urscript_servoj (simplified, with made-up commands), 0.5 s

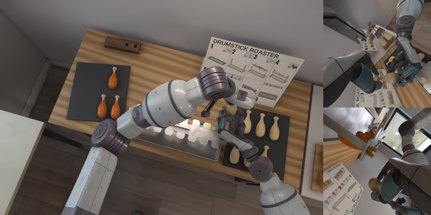R joints 54 62 -46 115 123 -5 -146, 754 -193 249, 98 17 -1, -17 98 1, 22, tips 21 28 153, 22 86 155, 9 56 79. L joints 87 6 -46 84 63 -82 -36, 779 -188 329, 34 -3 -94, -1 100 -3, 7, tips 22 -38 153, 24 -78 155, 9 -54 89. Torso joints 508. Base. Camera 418 12 1216, 27 8 -96, 28 -96 0
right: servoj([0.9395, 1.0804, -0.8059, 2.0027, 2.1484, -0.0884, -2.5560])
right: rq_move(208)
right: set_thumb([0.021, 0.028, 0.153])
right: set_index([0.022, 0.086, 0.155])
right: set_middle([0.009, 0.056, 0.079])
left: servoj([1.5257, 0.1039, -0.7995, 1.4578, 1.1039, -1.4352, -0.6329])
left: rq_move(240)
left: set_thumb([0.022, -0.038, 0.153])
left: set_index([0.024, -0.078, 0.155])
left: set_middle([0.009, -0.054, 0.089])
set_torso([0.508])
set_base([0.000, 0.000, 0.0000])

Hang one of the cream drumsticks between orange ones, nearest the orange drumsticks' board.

right: servoj([0.8828, 1.1060, -0.7608, 2.0425, 2.1460, -0.0819, -2.5561])
right: rq_move(197)
right: set_thumb([0.021, 0.024, 0.153])
right: set_index([0.021, 0.090, 0.155])
right: set_middle([0.009, 0.054, 0.079])
left: servoj([1.5258, 0.1041, -0.7997, 1.4604, 1.1031, -1.4361, -0.6309])
left: rq_move(255)
left: set_thumb([0.023, -0.050, 0.150])
left: set_index([0.026, -0.066, 0.152])
left: set_middle([0.009, -0.054, 0.083])
set_base([0.000, 0.000, 0.0001])
